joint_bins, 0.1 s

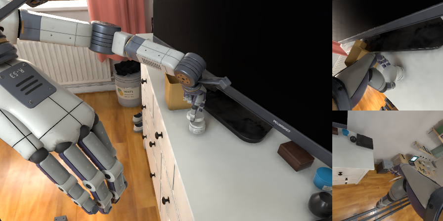R joints 92 24 -60 91 -122 103 -125, 610 -82 387, 0 0 -100, 100 0 0, 96, tips 15 -12 123, 21 106 124, 4 106 125, -13 107 122, -28 104 102. L joints 63 48 -62 66 43 -96 105, 616 482 71, 0 -14 -99, 3 -99 14, 52, tips 14 -12 124, 24 -79 125, 6 -79 125, -10 -43 56, -22 -42 51. Torso joints 856. Camera 783 -237 634, -29 74 -60, 93 38 3

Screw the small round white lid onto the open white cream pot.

128 128 128 128 128 128 128 255 128 128 128 128 128 128 128 128 128 128 128 128 128 128 128 127 127 128 125 127 130 128 98 128 128 128 128 128 128 128 128 128 128 128 128 128 128 128 128
